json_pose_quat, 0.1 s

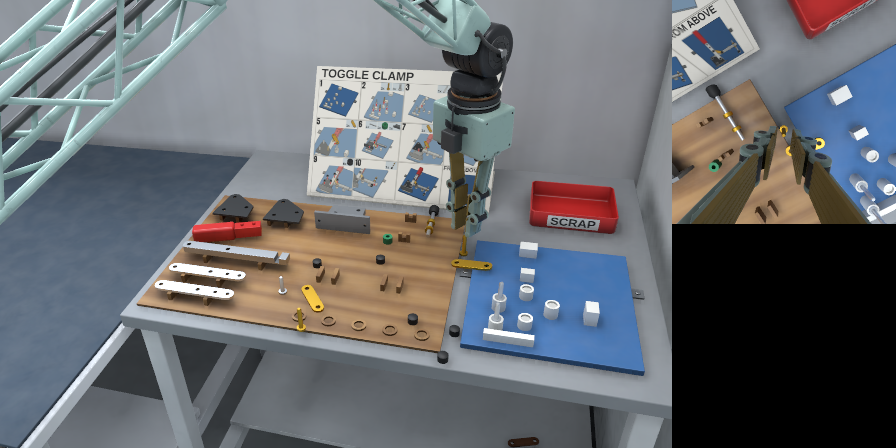R 420 -890 77, 0 -1 -100, -94 -34 0, 24. Base. Camera -472 -406 744, 81 -20 -55, -28 -96 -6
{"arm": {"position": [0.420, -0.890, 0.077], "rotation": [0.002, 0.820, -0.572, 0.002], "gripper": 0.024}, "base": [0.000, 0.000, 0.000]}

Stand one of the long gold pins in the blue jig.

{"arm": {"position": [0.420, -0.890, 0.068]}}
